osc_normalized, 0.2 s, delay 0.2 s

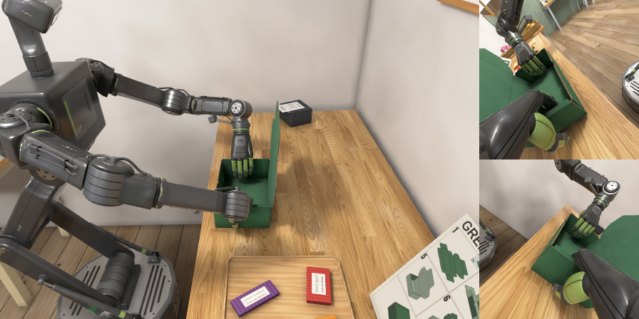R 567 -187 819, 1 12 -99, 0 99 12, 5, tips 15 38 123, 21 59 125, 4 59 124, -12 59 121, -27 62 109. L 568 65 835, 0 5 -100, 1 100 5, 36, tips 15 -22 125, 21 -72 126, 4 -73 125, -12 -73 122, -28 -75 109. Base. Camera 631 -943 1543, -5 84 -55, 100 3 -5

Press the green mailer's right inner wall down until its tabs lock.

[0.001, 0.002, -0.003, 0.000, 0.000, 0.000, 1.00, 0.000, -0.009, 0.003, 0.000, 0.000, 0.000, 0.000, 0.000, 0.000, 0.000, 0.000, 0.000, 0.000, 0.006, 0.000, 0.000, 0.000, 0.000, 0.000, 0.000, 0.000, 0.25, 0.000, 0.000, 0.000, 0.000, 0.000, 0.000, 0.000, 0.000, 0.000, 0.000, 0.000, 0.000, 0.000, 0.000, 0.000, 0.000, 0.000, 0.000]
